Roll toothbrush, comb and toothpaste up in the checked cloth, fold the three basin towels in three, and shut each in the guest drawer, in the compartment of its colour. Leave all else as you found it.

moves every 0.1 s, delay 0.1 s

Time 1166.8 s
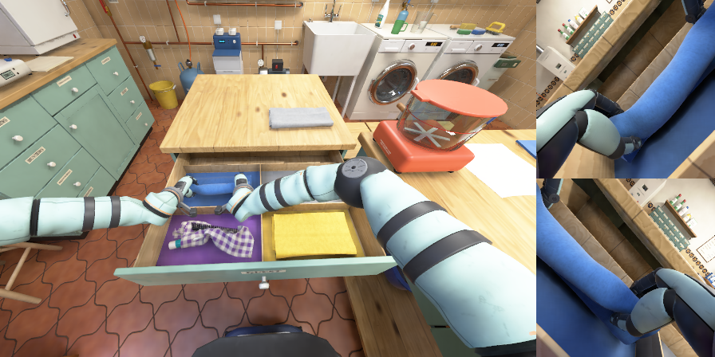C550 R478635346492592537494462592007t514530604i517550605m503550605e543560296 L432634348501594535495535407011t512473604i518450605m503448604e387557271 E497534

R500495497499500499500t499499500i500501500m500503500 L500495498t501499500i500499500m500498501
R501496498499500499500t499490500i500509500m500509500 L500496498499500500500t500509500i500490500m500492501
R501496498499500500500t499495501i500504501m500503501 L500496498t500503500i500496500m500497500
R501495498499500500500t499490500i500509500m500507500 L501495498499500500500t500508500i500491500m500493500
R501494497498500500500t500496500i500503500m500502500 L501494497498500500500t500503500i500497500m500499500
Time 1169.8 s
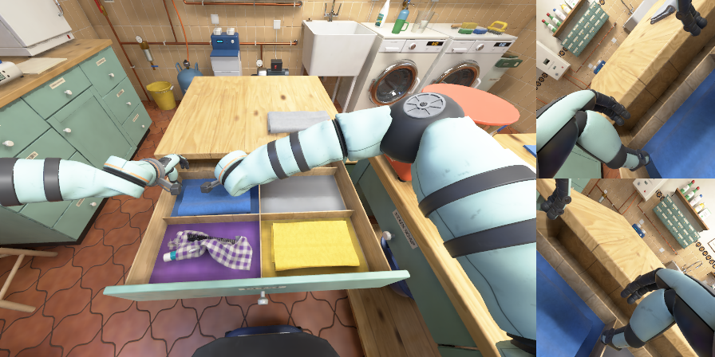C551 R480604336495597523493476597050t512508604i518570605m503570605e551533295 L434604339499598522495522402049t512492605i518430605m503429605e383531262 E497534

hold
hold
hold
hold
hold
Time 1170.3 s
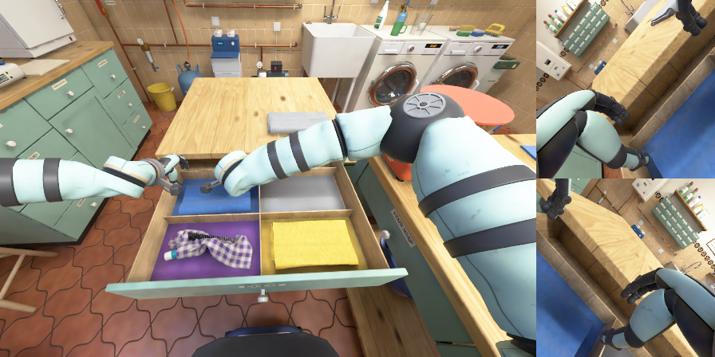C550 R480603337495597524493475597050t512508604i518570605m503570605e551534298 L434604340500597522495522403049t512492605i518430605m503429605e383532265 E497534

hold
hold
R514491508504500501500t500504500i500498500m500498500 L504497499t501501500i500499500m500499500
R527484517508500501500t501504500m500499500 L507495500t501502500i500498500
R532482520509501501500t501508500i500496500m500498500 L509494500
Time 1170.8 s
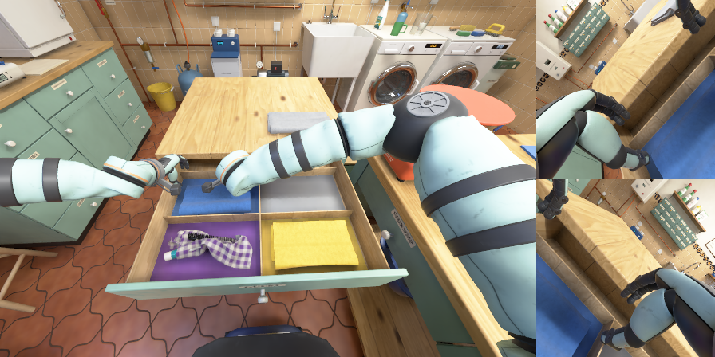C550 R483602339494596527493473596049t512508604i518570605m503570605e554533298 L434603340500597523495522403049t512492605i518429605m503429605e383532265 E497534

R532482520509501502500t500504500i500496500m500496500 L509494499t500502500m500498500
R531483520509500502500t500504500i500495500m500495500e525495498 L507494499i500499500
R530484520509500501500t500506500i500493500m500493500 L507494500t500502500i500499500m500498500
R529484520508501501500t500509500i500492500m500489500 L507494500
R529485521508501501500t500506500i500495500m500495500 L508494499t500502500i500498500m500498500
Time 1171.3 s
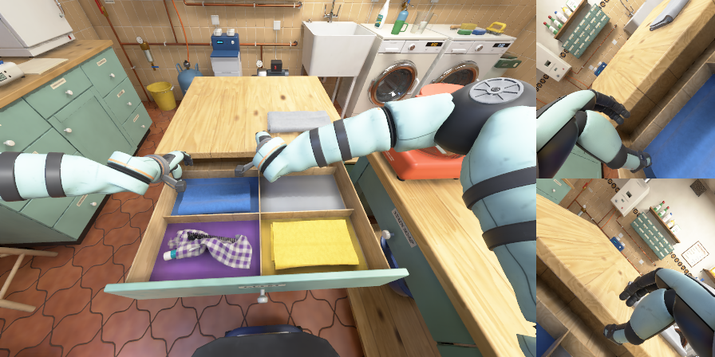C550 R499593351492590543495456590036t513515604i518564605m503565605e569529296 L438600340499597523495522403054t513494605i518427605m503427605e384531267 E497534

R529490524509501501500i500495500m500495500 L510495499503501500500m500499500
R527495528508501501500t500503500i500494500m500495500e512507498 L510495499506502500500t500502500i500498500m500498500
R525498529507501501500t500504500i500495500e508507499 L510496499506502499500m500499500
R523498528508501501500t500502500i500498500m500499500e506510500 L510497498506502499500t500502500i500498500m500498500
R523500528508501501500t500507499i500496499m500498499 L510497499507502500500
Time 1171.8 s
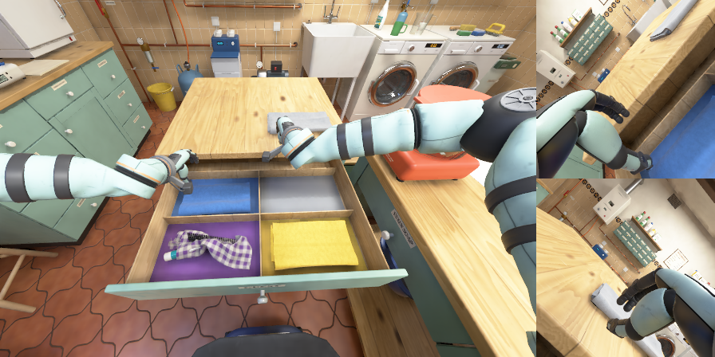C550 R514589366492583556497444583019t513523605i518555606m503555605e578532295 L443599340501596529493529404058t513496605i518425605m503425605e385532269 E497534

R524499528507501501500t500503500i500498500m500497500 L511496500507502499500t500502500
R525500527507501501500t500502499i500497499m500498499 L511497499506502499500i500499500m500499500
R525499528508501501500t500500501i500499500m500499500e501514501 L510497498506502499500t500502500i500498500m500498500
R524498528508501501500t500501500e498514502 L510496498507502499500
R522499528507501501500t500505499i500497500m500499500e495516503 L509497498506502500500i500499500m500499500
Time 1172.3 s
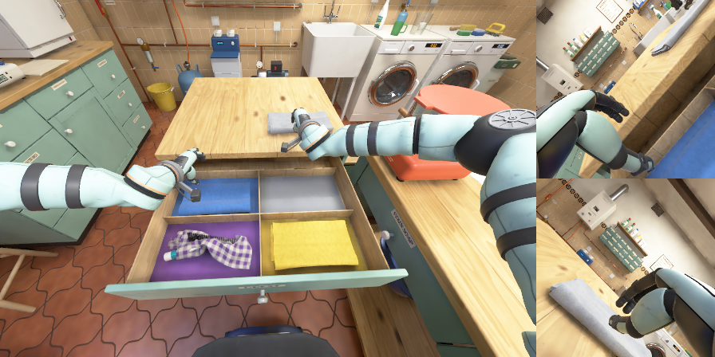C550 R528590383492574567499433574012t513527604i518551605m503552605e582538294 L448598340504592540490540409062t513498605i518423605m503423605e386536270 E497534

R515503528t500501499i500501500m501500500e487517505 L506498498503502500500
R508505528502500500500t500504499i500498500m500499500e479518506
R503507527t500498501i500501501m500499501e473521507
R501508525t500501500i500498500m500499500e469523506 L500499499
R500509515t500505499i500496499m500498500
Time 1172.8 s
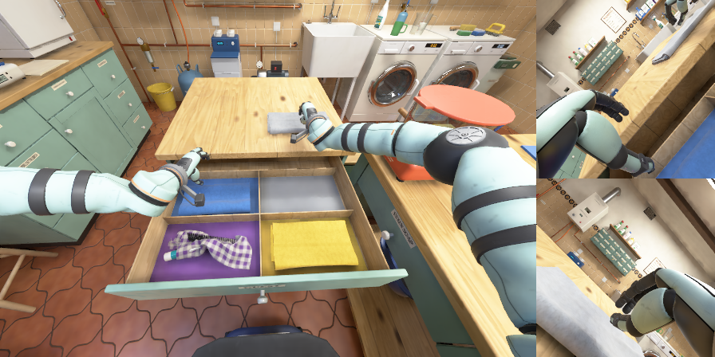C550 R535593400492569571500428570008t513530604i518550605m503552605e575547297 L451597340505589545488545412064t513499605i518422605m503422605e386538271 E497534

R499509504t500499501i500500499m500499500
R499509499i500502500
R499509497i500503501
R500505498t500498500
hold
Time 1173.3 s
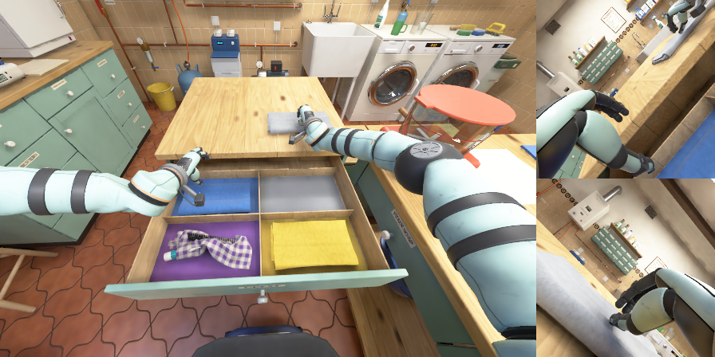C550 R535599404492569572500428569009t513529605i518550605m503551605e568554298 L451597340505589545488545412064t513499605i518422605m503422605e386538271 E497534

hold
hold
R500498491
R500498483
R500498479
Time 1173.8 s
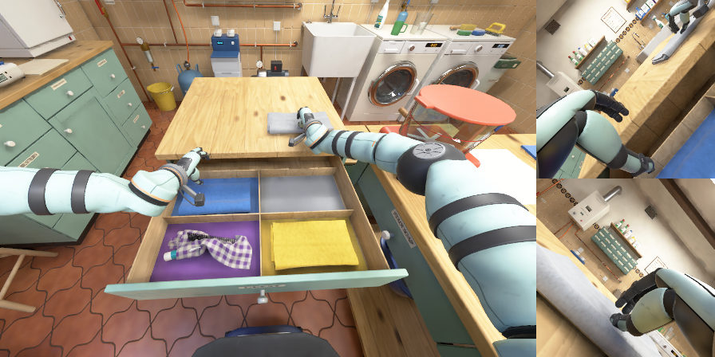C550 R535600402492569572500428569009t513529604i518551606m503551605e570554297 L451597340505589545488545412064t513499605i518422605m503422605e386538271 E497534

R500498479t499498501e513493498
R499499480
R499499481
R500499482t500498500
R500498482
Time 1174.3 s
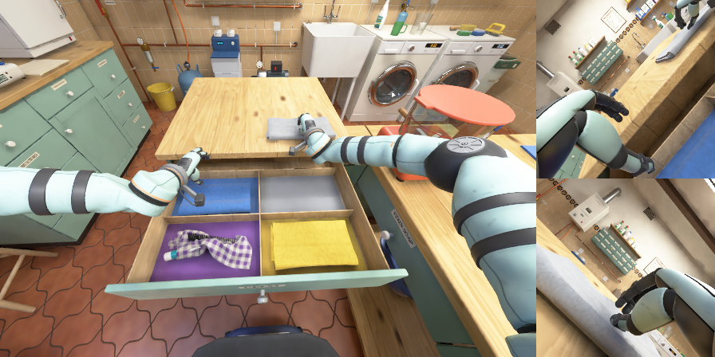C550 R534600392492569572500428569009t512529605i518551606m503551605e579550296 L451597340505589545488545412064t513499605i518422605m503422605e386538271 E497534

R499498481t500497500
R499498480e507497498
R499499481e506496498
R500499482
R499499482
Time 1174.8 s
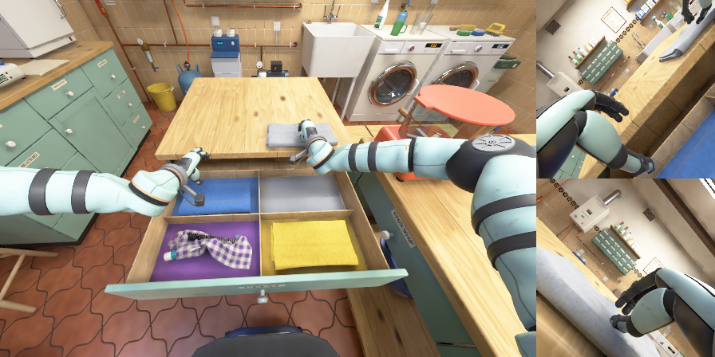C550 R534600382492569572500428569010t512528604i518551606m503551605e585547294 L451597340505589545488545412064t513499605i518422605m503422605e386538271 E497534

R500499482t501498501
R499500483
R499500483
R498499483e503499499
R499498484
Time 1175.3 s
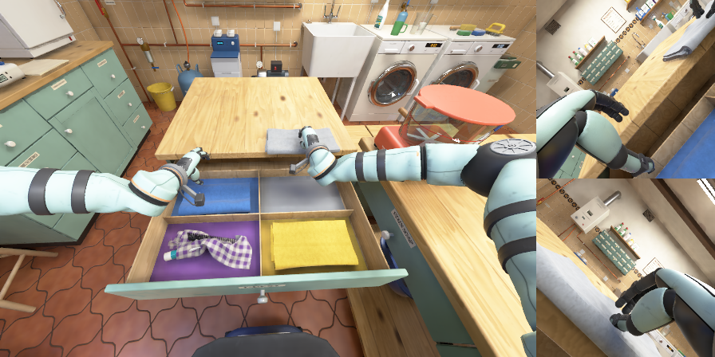C550 R533600372492569572500428569009t513529605i518551606m503551605e590548291 L451597340505589545488545412064t513499605i518422605m503422605e386538271 E497534

R500493490
R501487496
R501484498t500498500
R500484498t500501500
R499490498
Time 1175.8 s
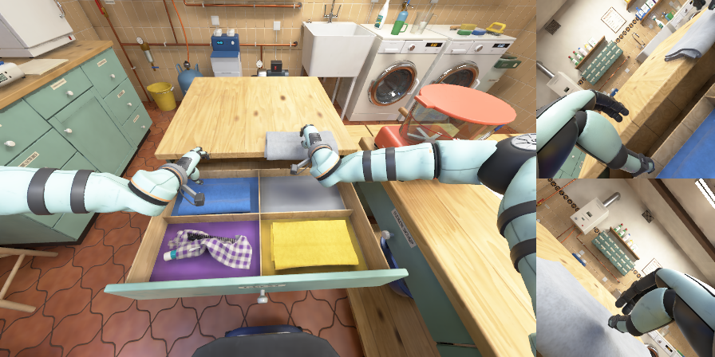C550 R533595368492569572500428569012t513526605i518551606m503551605e593544290 L451597340505589545488545412064t513499605i518422605m503422605e386538271 E497534

hold
R501498499
hold
R502498497t499499500i500502500m500502500 L503498499501500500500t500501500i500499500m500499500
R509499489502500500500t499494500i500506500m500507500e508499496 L518500499505501499500e511508512
R518499480504499501500t500499500i500501500m500502500e517500490 L533502500509503498500t500502500i500498500m500498500e519517521
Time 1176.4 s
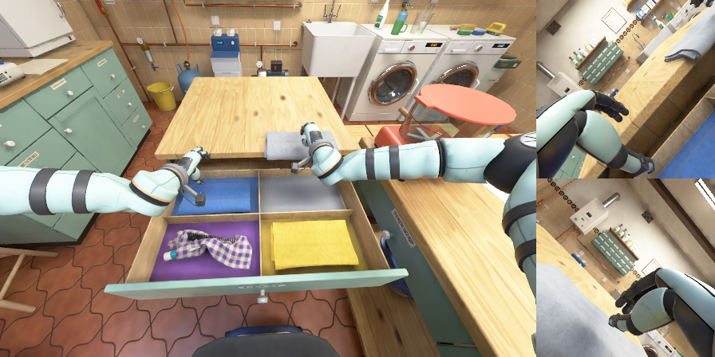C550 R534593367492569572500428569011t513527605i518552606m503551605e594543290 L453597340505588546488547412065t513499605i518422605m503422605e387538271 E497534

R522500476505498501500t500494500i500505500m500506500e522502486 L540502501510504498500e523522522
R523501475505498500500t500499500i500501500m500501500e522503485 L542500502511504499500t500502500i500498500m500498500e526524522
R522499475504499500500t500493500i500507500m500506500 L542500501511504498500e528525521
R520500476504499501500t500499500i500501500m501500500 L542502501511504498500t500502500i500498500m500498500e530526519
R516505482505498501500t500494500i500505500m500505500 L542504504511504498500e533526517
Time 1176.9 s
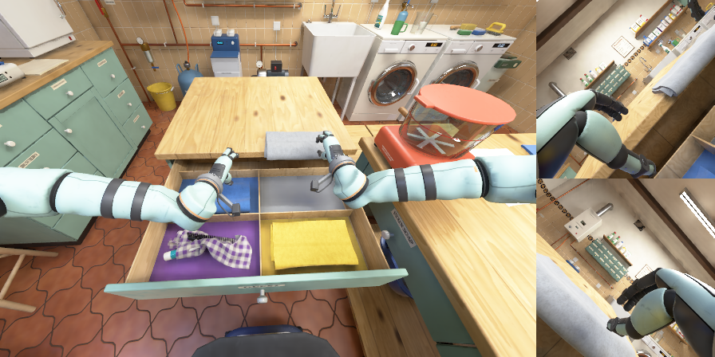C550 R545594354489563577499422563024t513521605i518558606m503558605e606543281 L475598342512578562484563424070t513502605i518420605m503420605e399549282 E497534

R513513487504499500500t500499500i500500499m500501500 L542506507511504497500t500502500i500498500m500498500e535526515
R511516490504499500500t500494500i500506500m500506500 L542506509511504497500e537525513
R511516491504499501500t500500499i500501500m500501500 L542506510511504497500t500502500i500498500m500498500e538523510
R512516491504499501500t500494499i500506500m500505500e505517494 L542506509511504497500e540521507
R510515494503499500500t500490500i500509500m500509500e505519493 L537507510510504497500e538518505
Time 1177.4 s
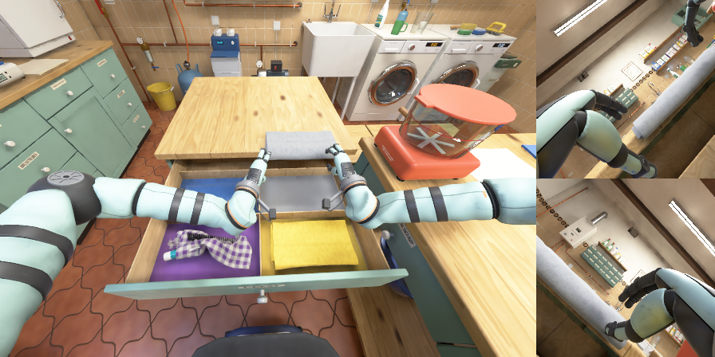C550 R552602348487556582498417556032t512517605i518562605m504562605e611548276 L499602347521562575483578440075t512505605i518417605m503417605e419563290 E497534

R506510509502500500500t500484500i500515500m500515500e499516499 L521506518507502498500e527509503
R501505524t500482500i500518500m500518500e493514506 L504504526e516500503
R496503528t500486500i500514500m500514500 L497503529e511495503
R496502527 L495502528
R497499523 L496499523
